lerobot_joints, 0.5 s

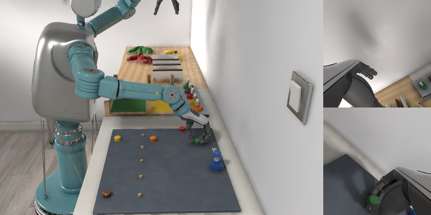R joints 104 92 -101 92 73 -42 26, 507 -593 29, 3 -1 -100, 95 -30 4, 19, tips 15 28 124, 22 62 126, 4 62 125. L joints 127 12 -55 73 65 -115 51, 562 81 413, 0 0 -100, -100 0 0, 96, tips 15 12 123, 21 -106 124, 4 -106 125. Torso joints 187. Base. Camera 103 -1614 652, 23 88 -41, 97 -25 0
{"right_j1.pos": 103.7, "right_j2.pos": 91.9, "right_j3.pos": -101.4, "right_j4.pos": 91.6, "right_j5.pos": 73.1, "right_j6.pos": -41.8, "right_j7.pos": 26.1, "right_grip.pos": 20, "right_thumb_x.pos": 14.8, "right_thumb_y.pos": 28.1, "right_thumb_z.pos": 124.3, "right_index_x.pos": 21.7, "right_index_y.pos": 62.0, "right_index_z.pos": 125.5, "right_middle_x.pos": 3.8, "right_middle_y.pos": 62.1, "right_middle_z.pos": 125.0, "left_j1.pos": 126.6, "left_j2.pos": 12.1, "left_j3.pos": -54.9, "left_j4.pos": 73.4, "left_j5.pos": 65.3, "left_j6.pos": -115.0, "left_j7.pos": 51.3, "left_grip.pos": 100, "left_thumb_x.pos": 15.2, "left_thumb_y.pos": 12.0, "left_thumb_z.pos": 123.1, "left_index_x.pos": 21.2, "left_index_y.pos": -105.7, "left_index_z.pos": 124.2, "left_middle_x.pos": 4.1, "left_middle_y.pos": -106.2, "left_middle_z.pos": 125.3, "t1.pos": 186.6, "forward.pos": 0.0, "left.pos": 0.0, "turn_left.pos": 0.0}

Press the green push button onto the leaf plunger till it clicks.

{"right_j1.pos": 104.1, "right_j2.pos": 92.0, "right_j3.pos": -100.7, "right_j4.pos": 91.5, "right_j5.pos": 73.7, "right_j6.pos": -42.8, "right_j7.pos": 25.4, "right_grip.pos": 4, "right_thumb_x.pos": 16.9, "right_thumb_y.pos": 35.1, "right_thumb_z.pos": 123.4, "right_index_x.pos": 20.6, "right_index_y.pos": 57.9, "right_index_z.pos": 124.4, "right_middle_x.pos": 4.0, "right_middle_y.pos": 60.7, "right_middle_z.pos": 124.7, "left_j1.pos": 126.6, "left_j2.pos": 12.1, "left_j3.pos": -54.9, "left_j4.pos": 73.4, "left_j5.pos": 65.3, "left_j6.pos": -115.0, "left_j7.pos": 51.3, "left_grip.pos": 100, "left_thumb_x.pos": 15.2, "left_thumb_y.pos": 12.0, "left_thumb_z.pos": 123.1, "left_index_x.pos": 21.2, "left_index_y.pos": -105.7, "left_index_z.pos": 124.2, "left_middle_x.pos": 4.1, "left_middle_y.pos": -106.2, "left_middle_z.pos": 125.3, "t1.pos": 186.7, "forward.pos": 0.0, "left.pos": -0.1, "turn_left.pos": 0.0}
